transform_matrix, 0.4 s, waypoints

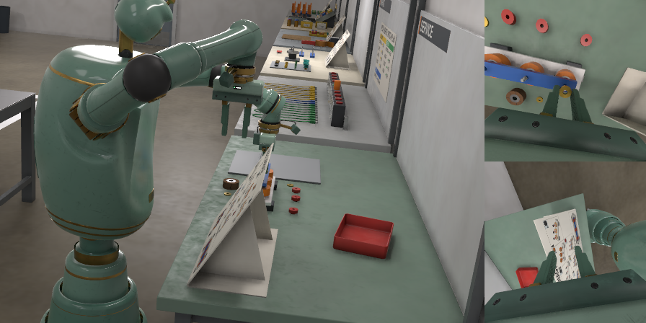R 384 -237 378, 0 0 -100, -100 4 0, 36. L 452 295 129, 0 0 -100, -1 -100 0, 23. Base. Camera 490 -1731 769, -5 95 -30, 99 8 9
right matrix: -0.037 -0.999 0.001 0.384 -0.999 0.037 0.000 -0.237 0.000 -0.001 -1.000 0.378; gripper: 0.036
left matrix: 1.000 -0.014 0.000 0.452 -0.014 -1.000 0.002 0.295 0.000 -0.002 -1.000 0.129; gripper: 0.023
base: 0.000 0.000 0.000

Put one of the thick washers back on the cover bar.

right matrix: -0.037 -0.999 0.002 0.384 -0.999 0.037 0.000 -0.237 0.000 -0.002 -1.000 0.378
left matrix: 1.000 -0.014 -0.003 0.450 -0.014 -1.000 0.001 0.295 -0.003 -0.001 -1.000 0.123; gripper: 0.012
